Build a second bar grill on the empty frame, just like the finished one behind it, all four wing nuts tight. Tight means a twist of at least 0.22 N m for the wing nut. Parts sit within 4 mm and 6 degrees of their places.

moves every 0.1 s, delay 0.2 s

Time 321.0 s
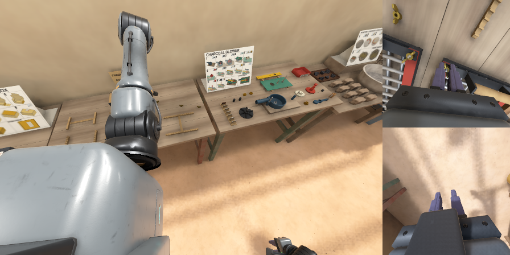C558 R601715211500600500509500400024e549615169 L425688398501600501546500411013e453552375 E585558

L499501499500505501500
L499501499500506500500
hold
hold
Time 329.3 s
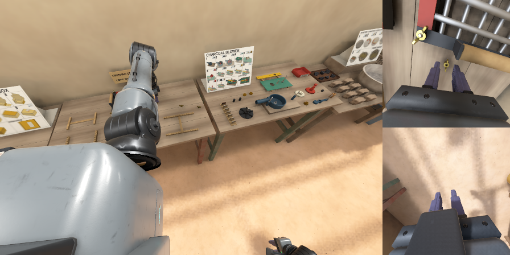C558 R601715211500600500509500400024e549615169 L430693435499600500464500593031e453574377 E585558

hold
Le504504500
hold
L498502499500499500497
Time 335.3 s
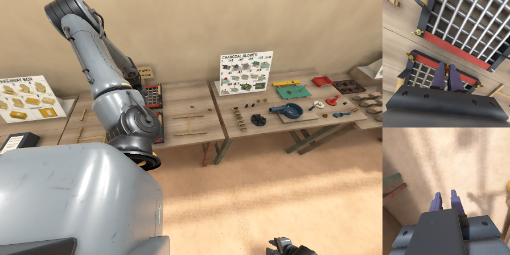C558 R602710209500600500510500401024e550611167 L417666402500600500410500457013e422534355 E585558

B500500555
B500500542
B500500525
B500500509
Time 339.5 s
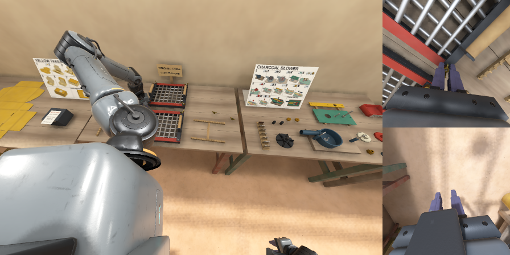C558 R599708211500600500510500400024e547609168 L414681405500600500410500457013e408553356 E585558

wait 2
L500500501500501500500
L500500501500514500500
L500500501500531500500
L500501501500539500500
L500501501500541500500
L500501501501541500500
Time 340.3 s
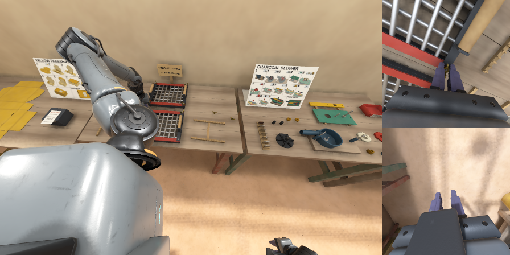C558 R599708211500600500510500400024e547609168 L414681405500600500401500487013e410551358 E585558

L500501501501541500500
L501501501500542500500
L501500501500542501500
L501500501500541501500
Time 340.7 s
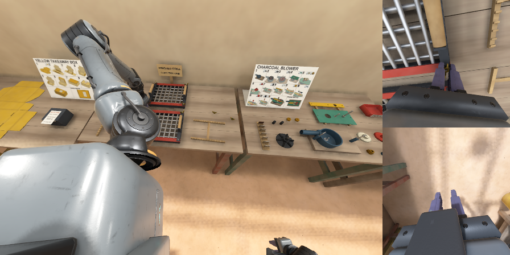C558 R599708211500600500510500400024e547609168 L414681405500600500412500547013e416548361 E585558

L501501501500541500500
L501501500500541500500
L501501500500541500500
L501501500500541500500
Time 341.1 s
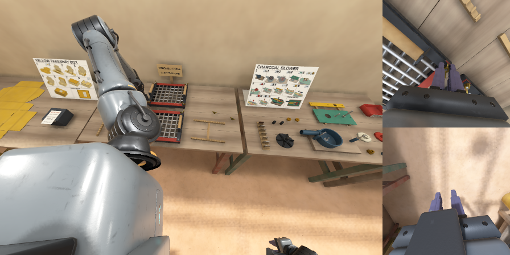C558 R599708211500600500510500400024e548609168 L413681405500600500450500586013e423546365 E585558

L501501500500541500500
L501501500500541500500
L501501500500541500500
L501501500500541500500
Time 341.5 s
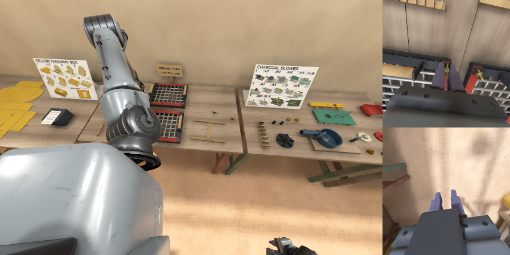C558 R599708211500600500510500400024e548609168 L413681405500600500518500598013e430545368 E585558

L501501500500541500500
L501501499500541500500
L501501499500541500500
L501501499500541500500
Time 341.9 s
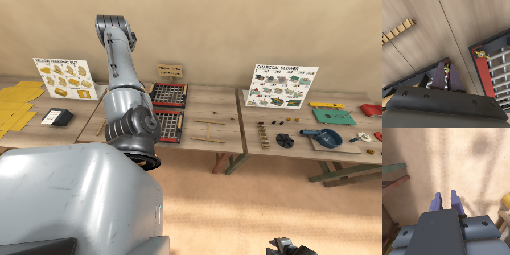C558 R599708211500600500510500400024e548609168 L413681405500600500572500569013e436546371 E585558

L501501499500541501500
L501501499500541501500
L501501499499541500500
L500502499499541500500
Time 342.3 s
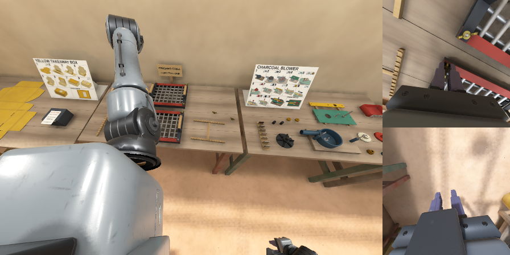C558 R599708211500600500510500400024e548609168 L414681405500600501599500514013e442547373 E585558

L500501499500541500500
L500501499500541500500
L500501499500541500500
L500501499500541501500
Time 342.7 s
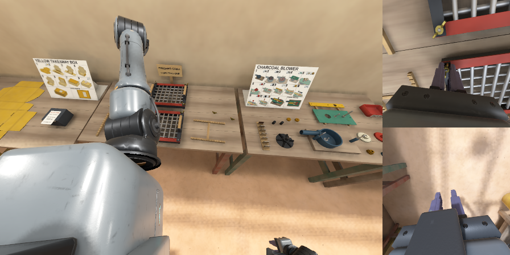C558 R599708211500600500510500400024e547609168 L414681405500600501592500460013e446549374 E585558

L500501499499541501500
L500501499499541500500
L500501499500541500500
L500501500500541500500
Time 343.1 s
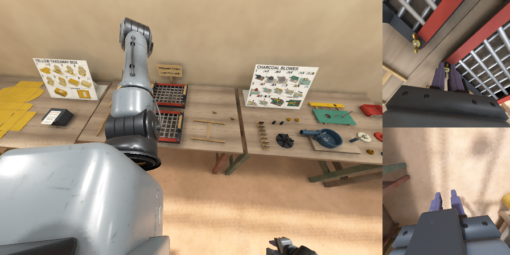C558 R599708211500600500510500400024e547609168 L414681405500600500544500410013e450550375 E585558

L500501500500541500500
L500501500500541500500
L500501500500541500500
L500501500500541501500
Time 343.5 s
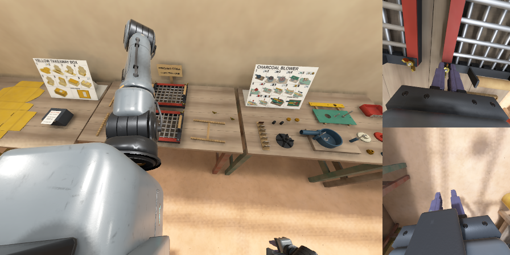C558 R599708211500600500510500400024e547609168 L414681405500600500482500402013e452552376 E585558

L500501500500541501500
L500501500500541500500
L500501500500540500500
L500501500500527500500
